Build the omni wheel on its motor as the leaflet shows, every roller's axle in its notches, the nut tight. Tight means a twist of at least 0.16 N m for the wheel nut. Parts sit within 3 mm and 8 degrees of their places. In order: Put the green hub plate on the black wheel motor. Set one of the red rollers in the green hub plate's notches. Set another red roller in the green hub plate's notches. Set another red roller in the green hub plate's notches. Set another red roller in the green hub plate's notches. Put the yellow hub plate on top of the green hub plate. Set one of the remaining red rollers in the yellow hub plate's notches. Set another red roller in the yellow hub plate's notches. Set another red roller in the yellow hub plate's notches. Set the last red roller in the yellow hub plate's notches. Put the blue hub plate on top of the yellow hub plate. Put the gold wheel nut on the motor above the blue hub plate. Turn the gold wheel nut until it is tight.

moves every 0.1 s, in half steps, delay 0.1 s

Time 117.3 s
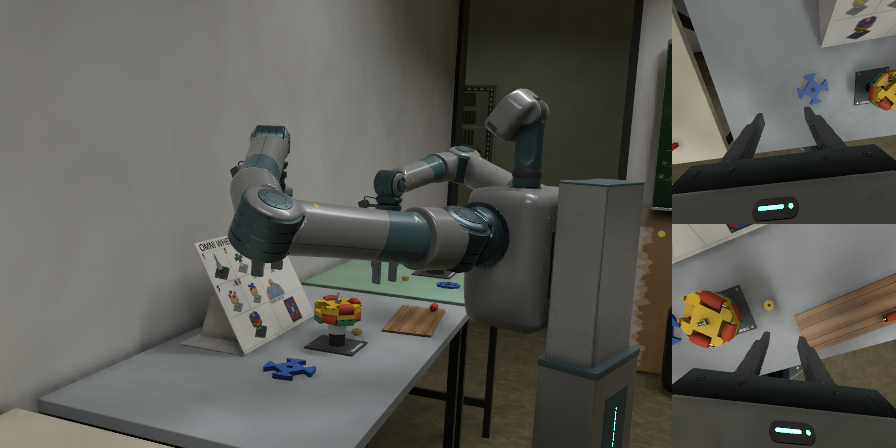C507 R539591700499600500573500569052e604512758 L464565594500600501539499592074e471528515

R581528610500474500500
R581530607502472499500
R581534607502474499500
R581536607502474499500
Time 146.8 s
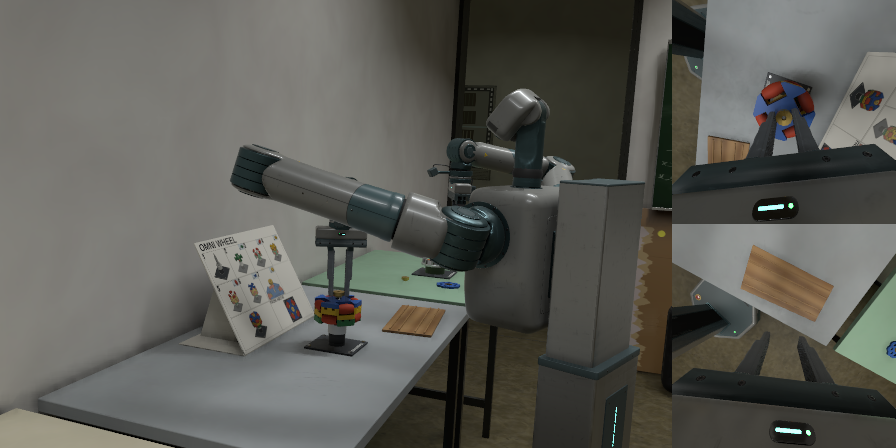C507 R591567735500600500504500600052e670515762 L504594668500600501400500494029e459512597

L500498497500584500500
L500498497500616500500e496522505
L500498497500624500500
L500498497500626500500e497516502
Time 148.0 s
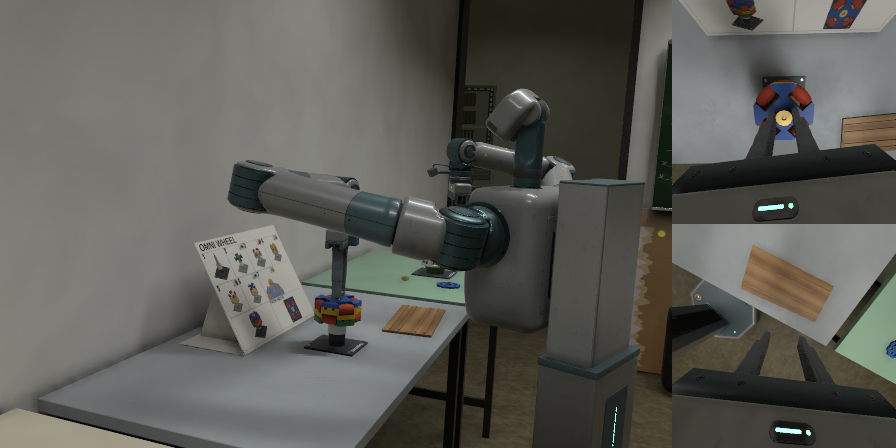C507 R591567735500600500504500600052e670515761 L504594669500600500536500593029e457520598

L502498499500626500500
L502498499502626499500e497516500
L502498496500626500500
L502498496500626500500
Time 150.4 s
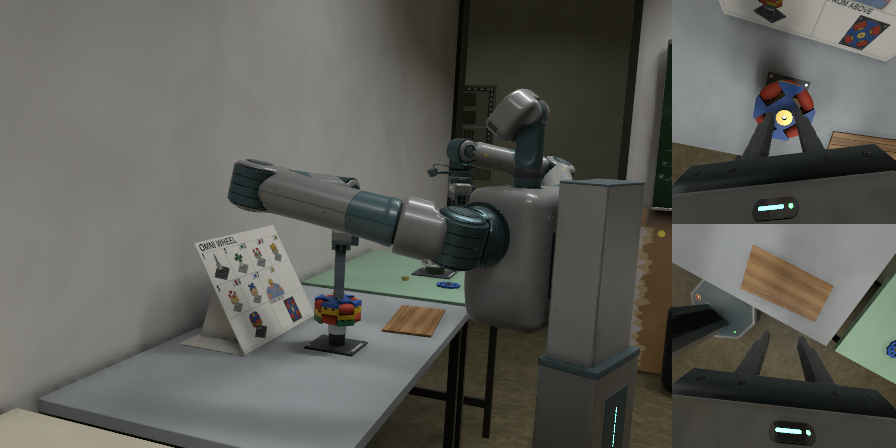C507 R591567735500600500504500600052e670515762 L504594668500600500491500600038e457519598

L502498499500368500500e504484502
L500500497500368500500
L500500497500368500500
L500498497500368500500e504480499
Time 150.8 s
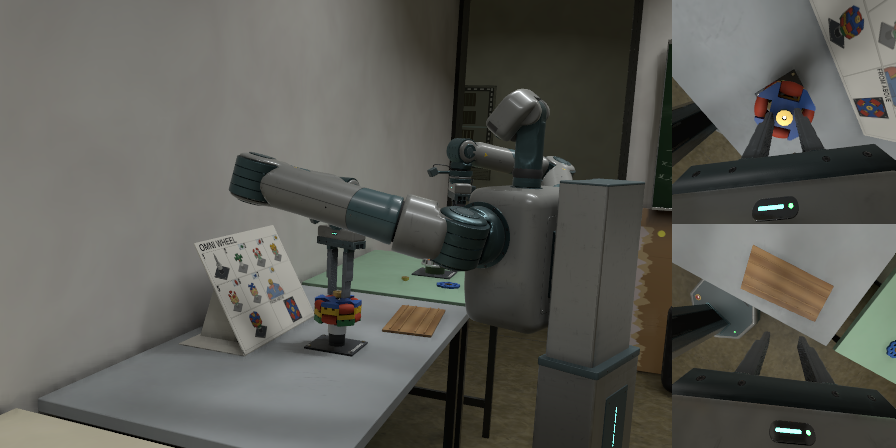C507 R591567735500600500504500600052e670515762 L504594668500600500422500563038e458516598

L500498497501370502500
L500498497500370500500
L502498499500368500500
L500498497500368500500e506480501
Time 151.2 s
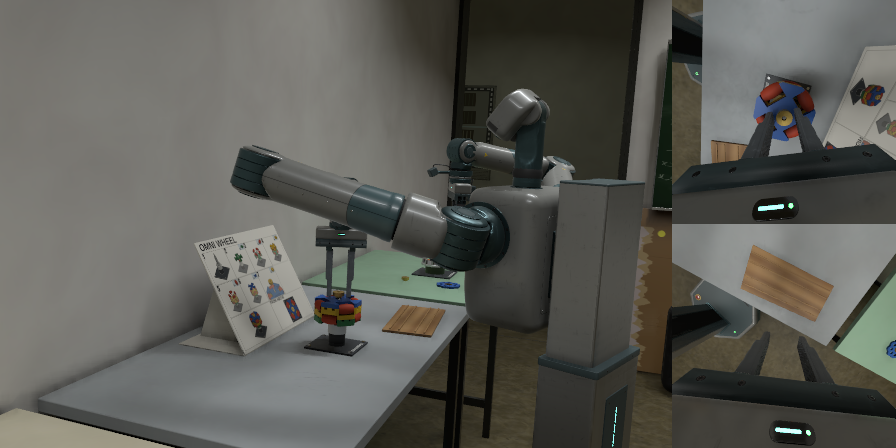C507 R591567735500600500504500600052e670515762 L504594668500600500401500490038e459512598

L499498498501368502500
L500498497501368502500
L502498499500368500500e507478502
L500498497500368500500
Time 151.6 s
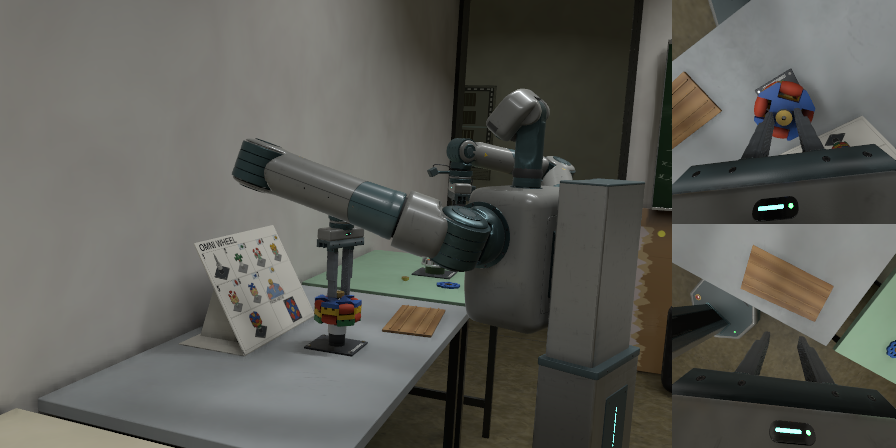C507 R591567735500600500504500600052e670515762 L504594668500600500446500416038e460508598

L500498497500368500500
L500500497500368500500
L500498497500372500500e510476503
L500498497500388500500
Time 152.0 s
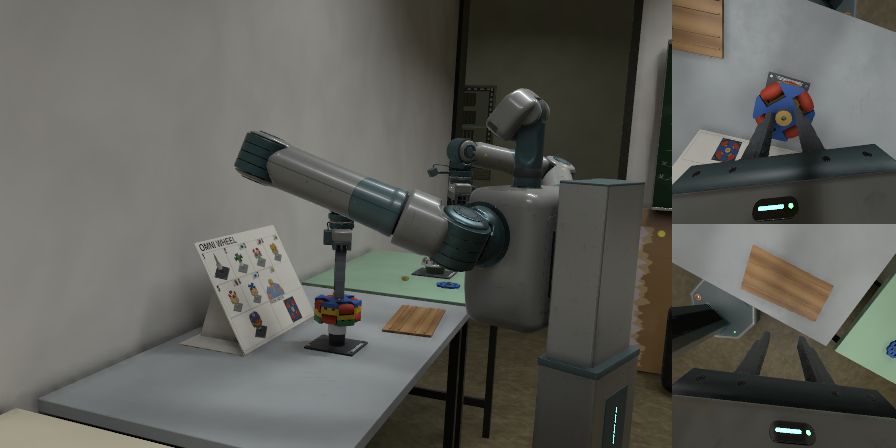C507 R591567735500600500504500600052e670515762 L504594668500600500512500401038e461505598

L500498497500412500500
L500498497500446500500
L500498497500474500500
hold
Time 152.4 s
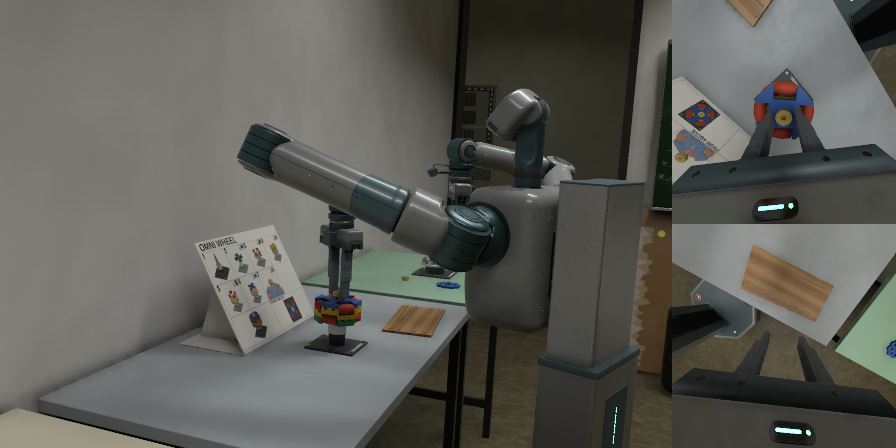C507 R591567735500600500504500600052e670515762 L504594668500600500558500418038e462501598

L500500497500500500462
hold
hold
hold
hold
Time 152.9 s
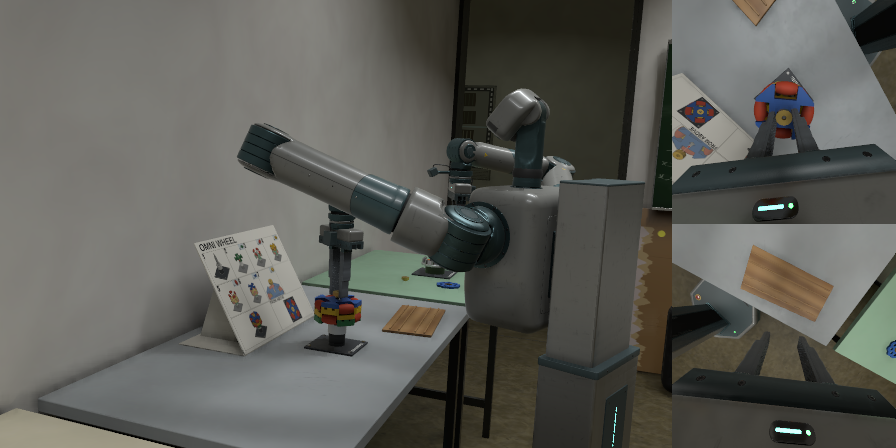C507 R591567735500600500504500600052e670515762 L504594668500600500559500419029e462501598

hold
L500498497500544500500
L500498497500588500500
L500500497500622500500e490524500
L500500497500630500500
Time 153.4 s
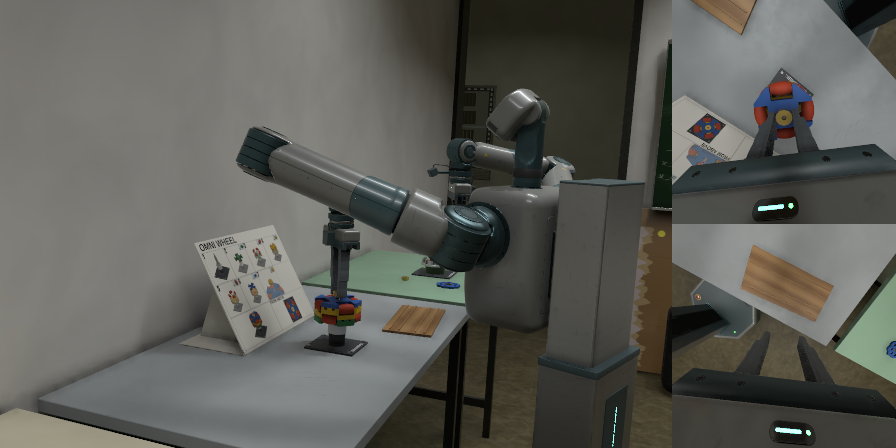C507 R591567735500600500504500600052e670515762 L504594669500600500522500402029e461504598

L500500497500630500500
L500500497500632500500e490524497
L500500497500632500500
L500500497500632500500
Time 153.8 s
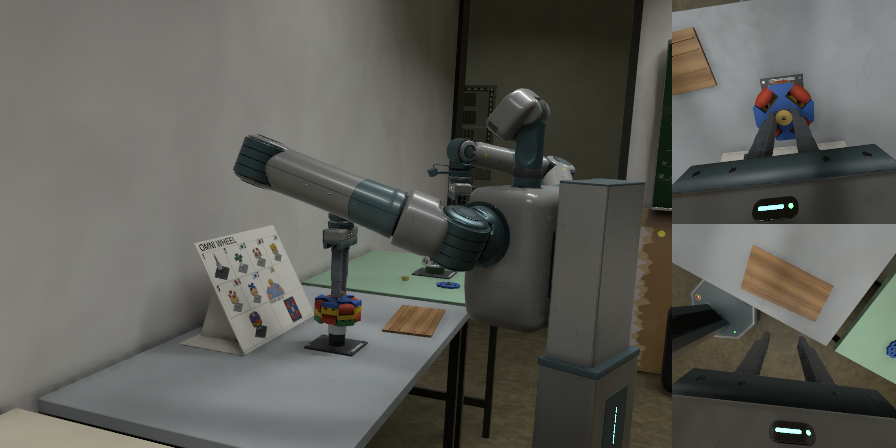C507 R591567735500600500504500600052e670515762 L504594669500600500455500411029e460507598

L500500497500632500500
L500500497500632500500e493524500
L500500497500632500500
L500500497500632500500
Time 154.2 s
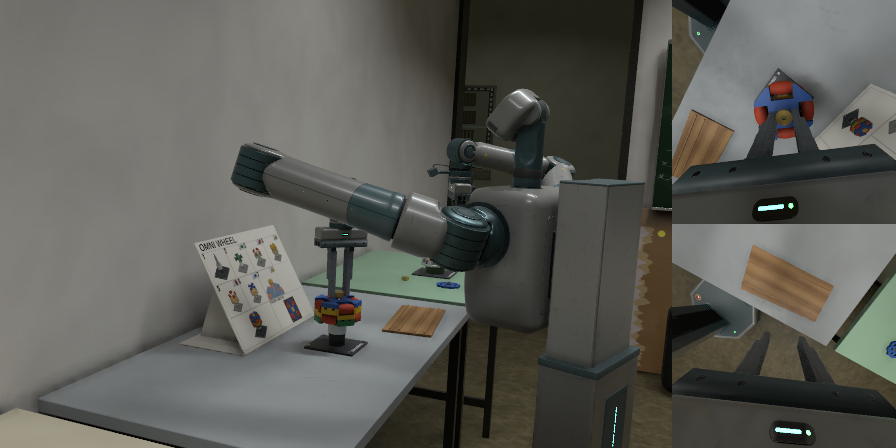C507 R591567735500600500504500600052e670515762 L504594669500600500402500479029e459512598

L500500497500632500500e493524500
L500500497500632500500
L500500497500632500500e496516501
L500500497500632500500
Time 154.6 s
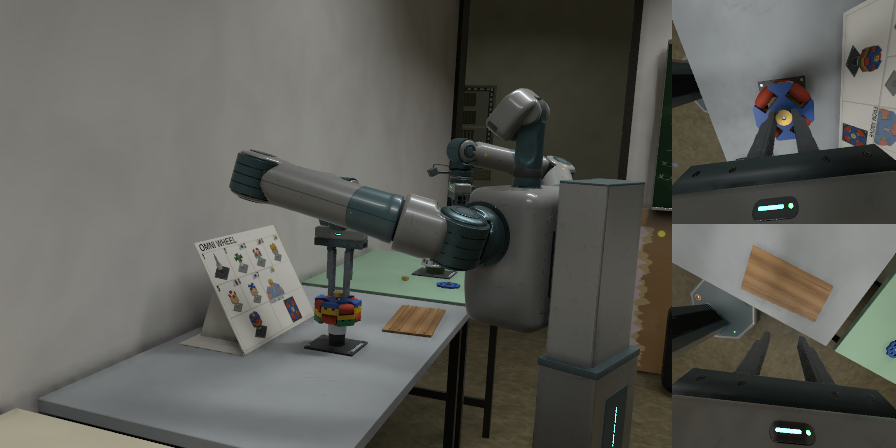C507 R591567735500600500504500600052e670515762 L504594669500600500416500555029e458515598

L500500497500632500500
L500500497500632500500
L500500497500632500500e497518502
L500500497500630500500
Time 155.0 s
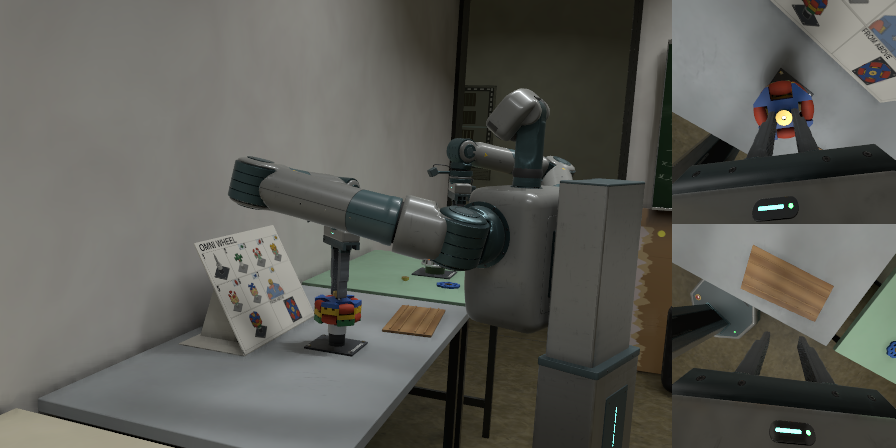C507 R591567735500600500504500600052e670515762 L504594669500600500471500596029e457518598

L500500497500630500500
L500500497500632500500e498520504
L500500497500632500500
L500500497500632500500e498512501
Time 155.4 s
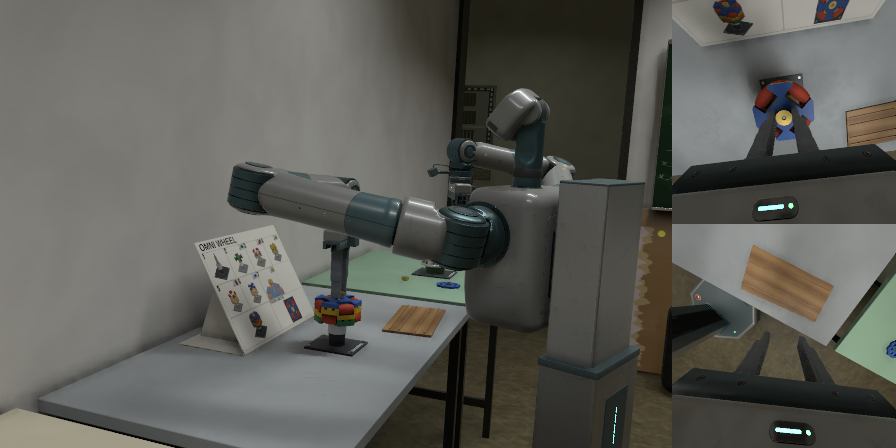C507 R591567735500600500504500600052e670515762 L504594668500600500547500588029e457521598

L500500497500632500500
L500500497500632500500
L500500497500632500500
L500500497500628500500e499516506
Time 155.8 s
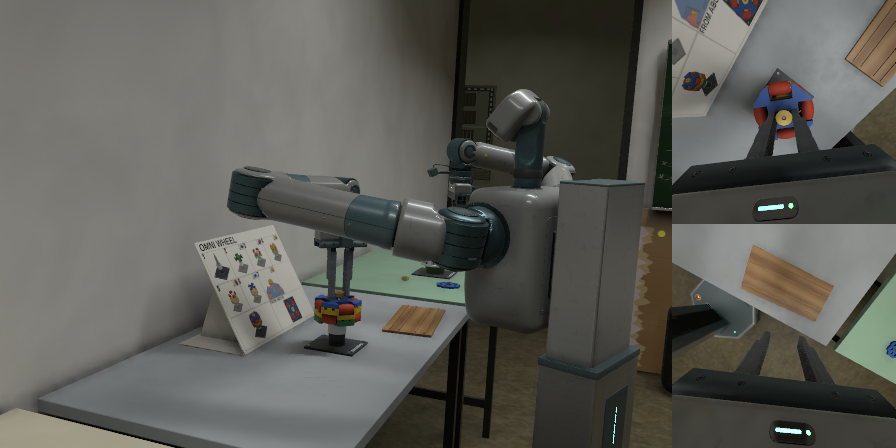C507 R591567735500600500504500600052e670515761 L504594668500600500596500528029e456523598

L500500497500612500500
L500500497500590500515
L500500497500556500509
hold
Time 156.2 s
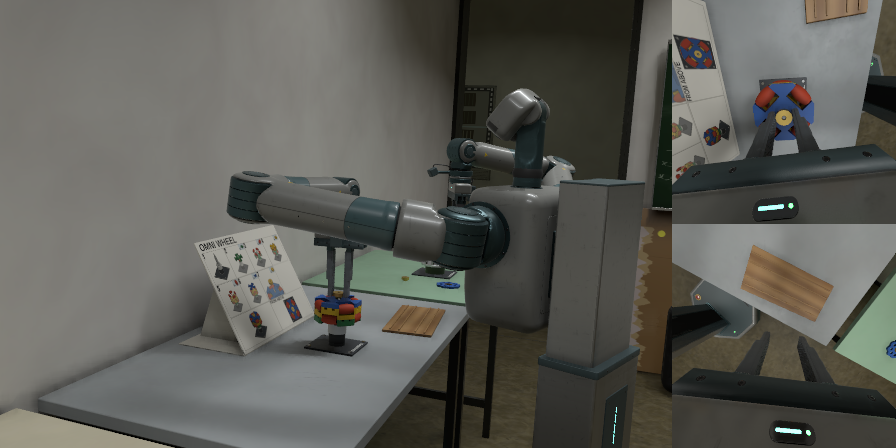C507 R591567735500600500504500600052e670515762 L504594668500600500594500465042e456526598

hold
L500498497500494500500
L500498497500454500500
L500498497500410500500e502486499
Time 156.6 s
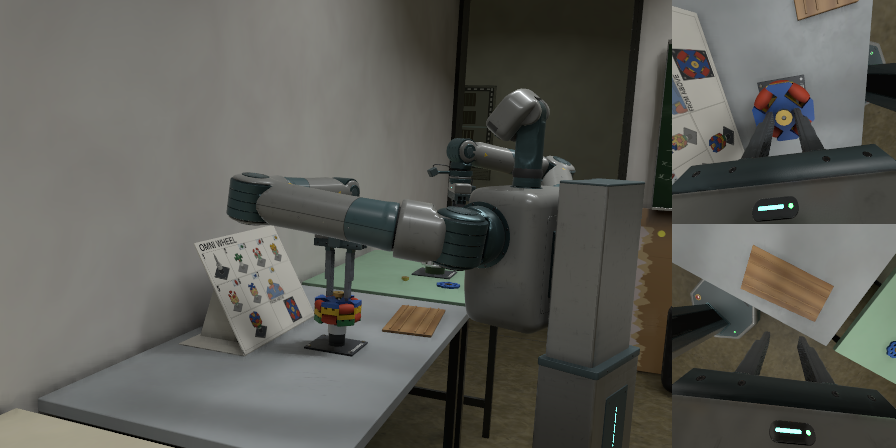C507 R591567735500600500504500600052e670515762 L504594668500600500594500465038e456526598

L502498499501378502500
L502498499501368502500
L500498497500366500500e503486500
L500498497500364500500
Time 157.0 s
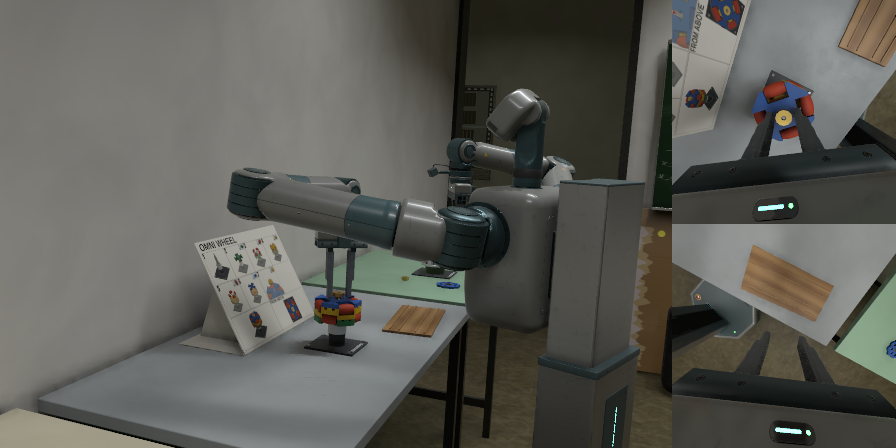C507 R591567735500600500504500600052e670515762 L504594668500600500592500539038e456523598

L500498497502364499500
L500498497502364499500e503488500
L500498497500364500500
L500498497500364500500
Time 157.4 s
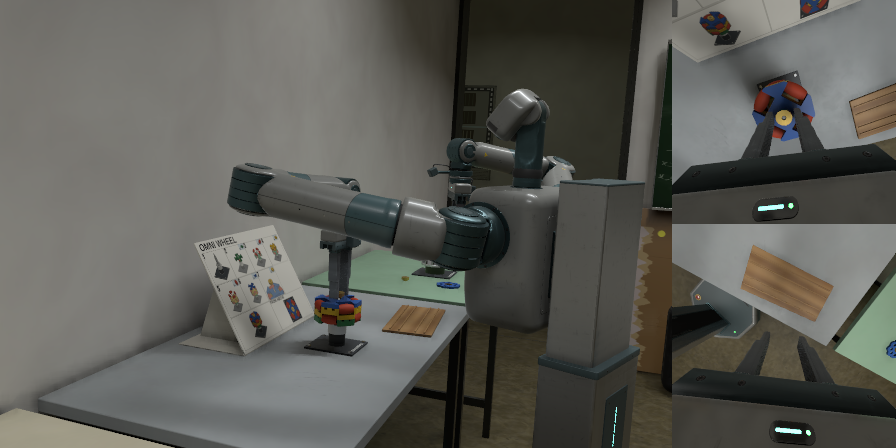C507 R591567735500600500504500600052e670515762 L504594668500600500535500594038e457520598

L502498499500364500500e503484500
L500498497502364499500
L500498497500364500500e504480499
L500498497500364500500
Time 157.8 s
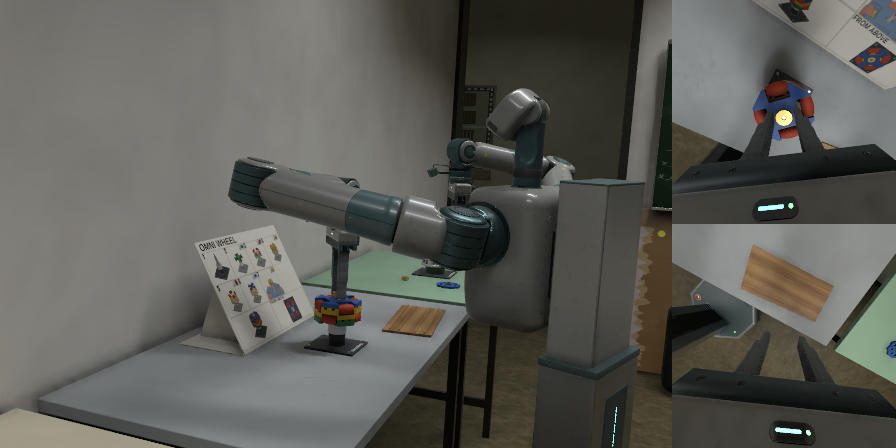C507 R591567735500600500504500600052e670515762 L504594668500600500465500594038e457518598

L500498497500364500500
L500500497500364500500e503480498
L500498497500364500500
L500498497500364500500
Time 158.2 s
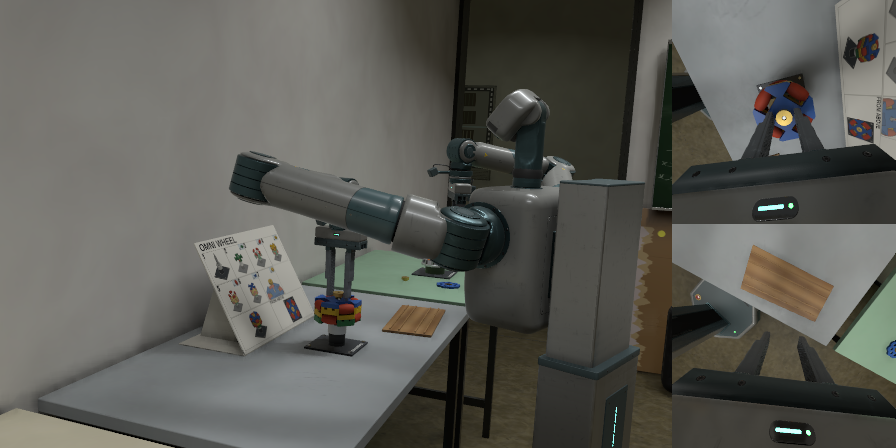C507 R591567735500600500504500600052e670515762 L504594668500600500408500538038e458515598

L500498497500364500500
L500498497501364502500e506480501
L500498497501364502500
L500498497501368502500
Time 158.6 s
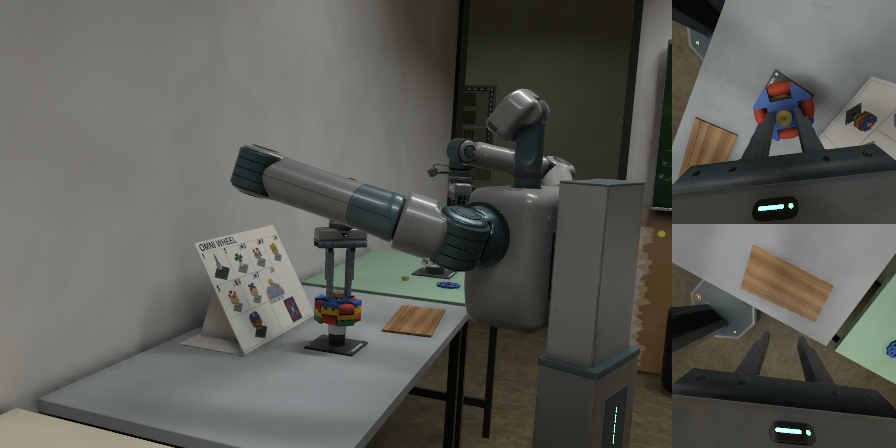C507 R591567735500600500504500600052e670515762 L504594668500600500409500459038e459512598

L502498499500384500500e505484504
L500498497500408500500
L500500497500444500500
hold
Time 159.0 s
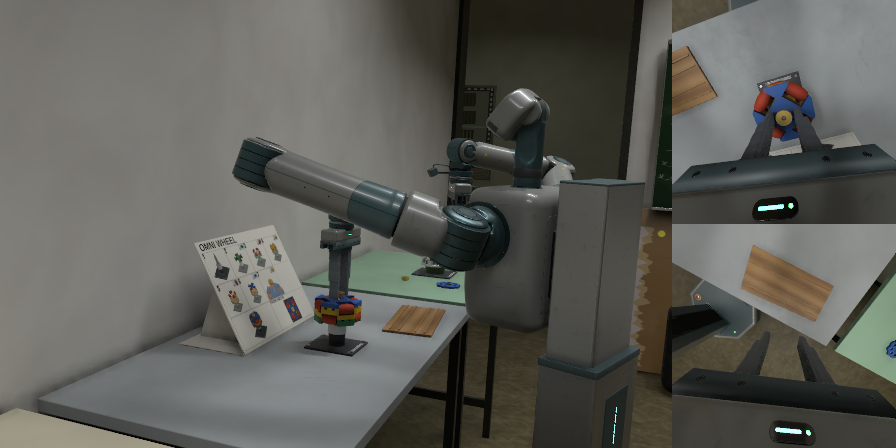C507 R591567735500600500504500600052e670515762 L504594668500600500454500411038e460508598

hold
L500498497500500500462
L500498497500500500500
L500498497
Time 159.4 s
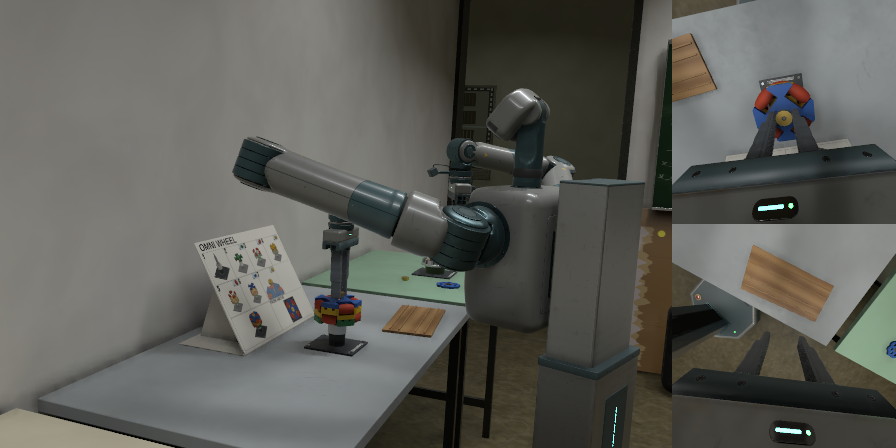C507 R591567735500600500504500600052e670515762 L504594668500600500459500409029e460508598

hold
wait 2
L500498497500546500500
L500498497500590500500e496514501
L500498497500626500500
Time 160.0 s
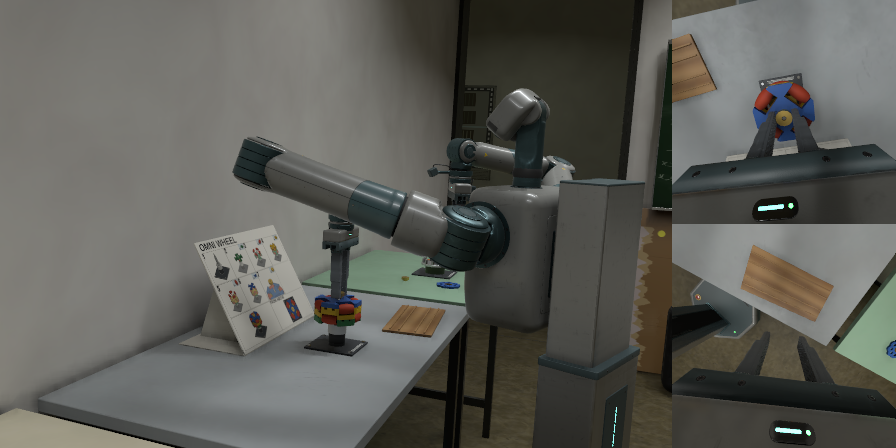C507 R591567735500600500504500600052e670515762 L504594668500600500455500411029e460508598

L500498497500634500500
L500498497500636500500e493520498
L500498497500636500500
L500498497500636500500
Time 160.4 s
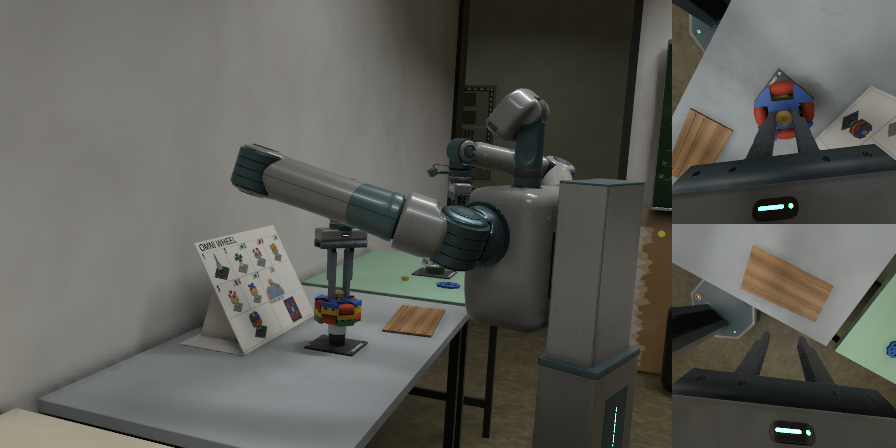C507 R591567735500600500504500600052e670515762 L504594668500600500405500468029e459512598

L500498497500636500500e494524502
L500498497500636500500
L502498499500636500500e494516499
L502498499500636500500
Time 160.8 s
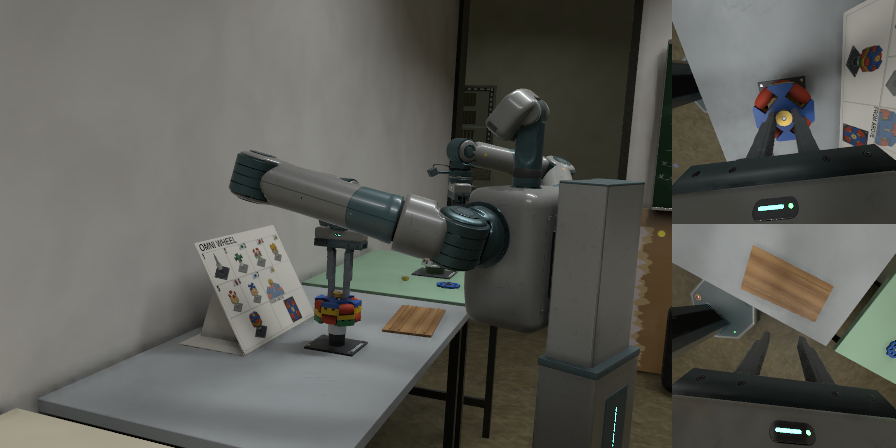C507 R591567735500600500504500600052e670515762 L504594668500600500412500547029e458515598

L502498499500636500500
L502498499500636500500
L502498496500636500500e497520502
L502498496500636500500
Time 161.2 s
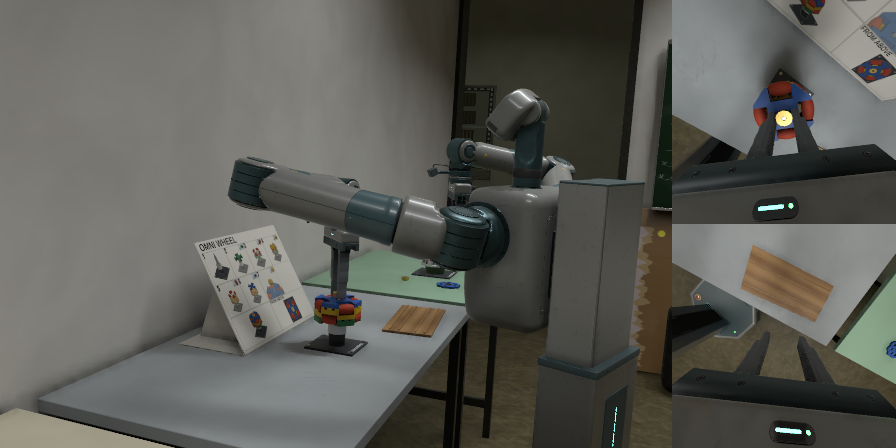C507 R591567735500600500504500600052e670515762 L504594668500600500474500596029e457519598

L502498496500636500500e498512501
L502498496500636500500
L502498496500636500500
L502498496500636500500e499520506
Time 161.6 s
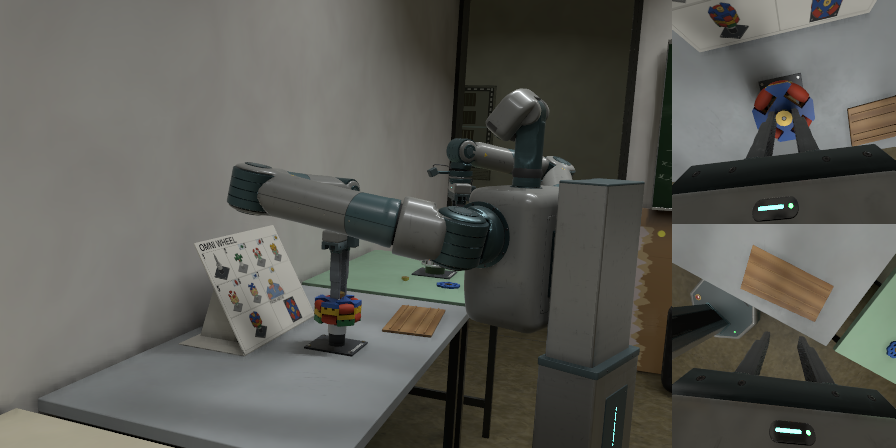C507 R591567735500600500504500600052e670515762 L504594669500600501552500585029e457521598

L502498496500636500500
L502498496500636500500e500512503
L502498496500632500500
L502498496500616500500
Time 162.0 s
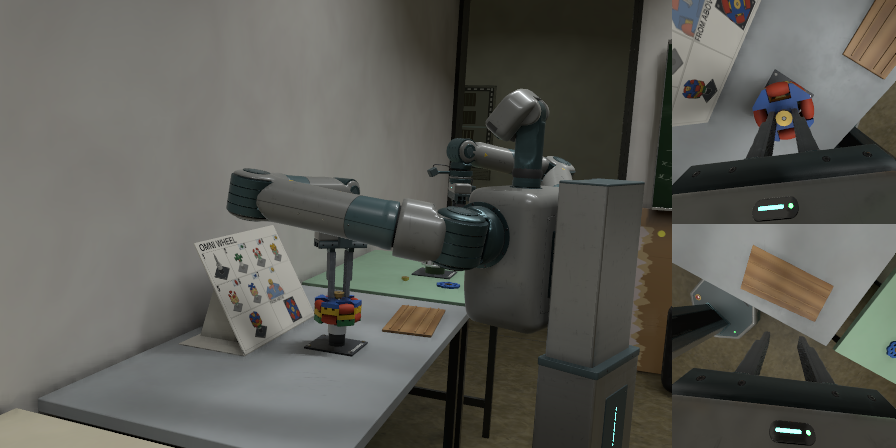C507 R591567735500600500504500600052e670515761 L504595669500600501598500521029e456524598

L502498496500592500514
L501498494500556500509
hold
L499498498500508500500
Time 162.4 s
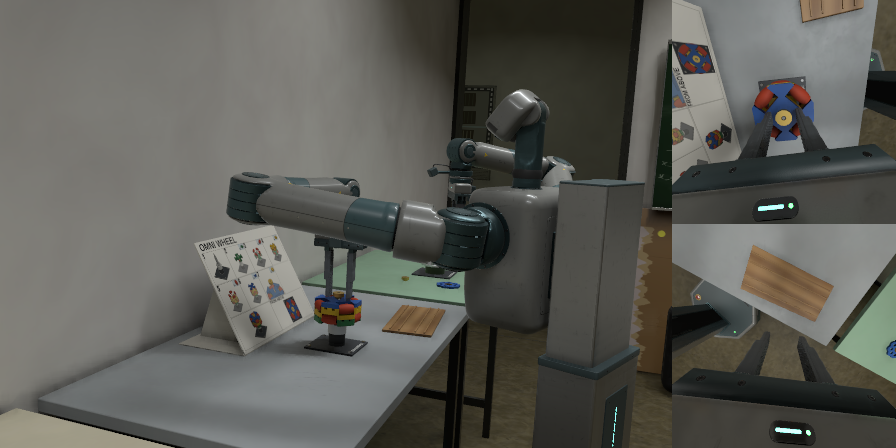C507 R591567735500600500504500600052e670515761 L504594668500600500593500462043e456526598

L500498500500494500500
L500498500500456500500e501490502
L500500497500410500500
L500498497500378500500
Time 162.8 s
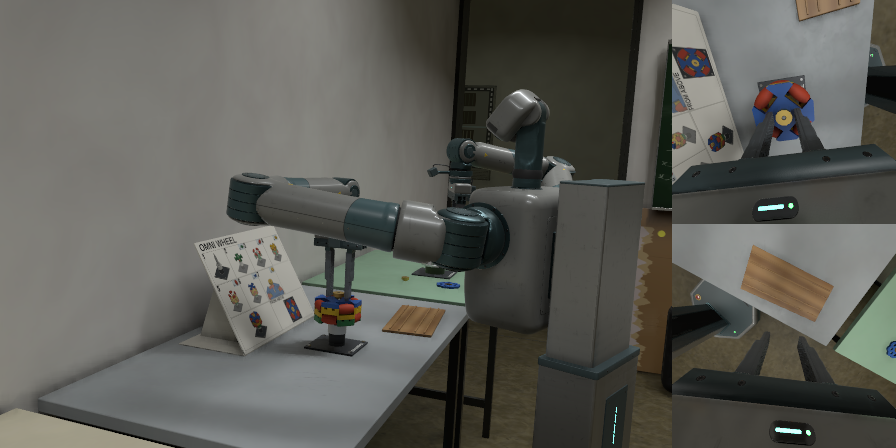C507 R591567735500600500504500600052e670515761 L504594668500600500594500465038e456526598

L502500496500366500500
L500498497500364500500e503484500
L500498497500364500500
L500498497500364500500
